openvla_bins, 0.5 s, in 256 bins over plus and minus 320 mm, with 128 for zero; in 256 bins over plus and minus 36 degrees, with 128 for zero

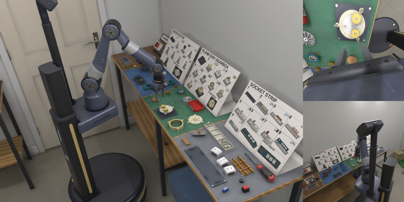R 57 -23 1847, 9 83 56, -73 44 -53, 46. Base. Camera 1088, -8 -83 -55

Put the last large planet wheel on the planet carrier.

110 98 175 123 94 107 106 128 128 128
